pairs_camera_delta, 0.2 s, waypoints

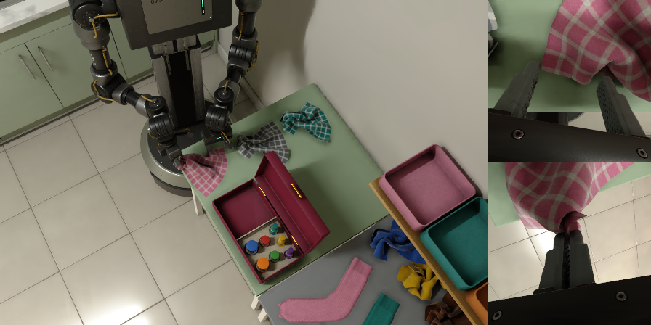R -251 -3 1792, 14 58 80, 47 67 -57, 3. L -107 -63 1878, -6 47 88, -93 29 -22, 60. Base. Camera 1753, 3 -40 -91

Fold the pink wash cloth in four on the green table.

R: position x=+0 y=+0 z=+0 rotation rx=+0.0 ry=+0.0 rz=+0.0 grip=-3 | L: position x=+3 y=+1 z=+9 rotation rx=+0.0 ry=+0.2 rz=+0.5 | base forward=+0 left=+0 turn_left=+0.0
